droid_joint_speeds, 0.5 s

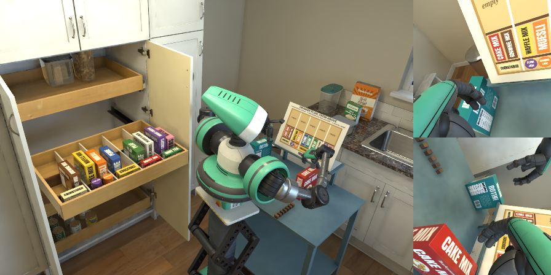R joints 57 14 -49 70 70 -64 -75, 594 35 1057, 49 10 -87, -19 98 0, 65, tips 15 7 125, 24 87 126, 6 87 125, -10 40 66, -21 39 60. L joints 69 67 -70 107 46 -80 86, 527 335 1088, 9 -11 -99, -75 -66 1, 66, tips 15 -7 125, 23 -87 126, 6 -88 126, -10 -41 66, -21 -39 59. Torso joints 389. Base. Camera -797 -1000 2153, 47 73 -50, 85 -52 4

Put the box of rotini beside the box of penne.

[0.12, -0.37, 0.00, -0.73, 0.07, 0.18, -0.38, 0.32, 0.000, 0.000, 0.000, 0.000, 0.000, 0.000, 0.000, 0.000, 0.000, 0.000, 0.000, 0.000, 0.000, 0.000, 0.000, 0.06, -0.22, -0.09, -0.52, -0.13, -0.18, 0.35, 0.32, 0.000, 0.000, 0.000, 0.000, 0.000, 0.000, 0.000, 0.000, 0.000, 0.000, 0.000, 0.000, 0.000, 0.000, 0.000, 0.000, 0.000, 0.000, 0.000]
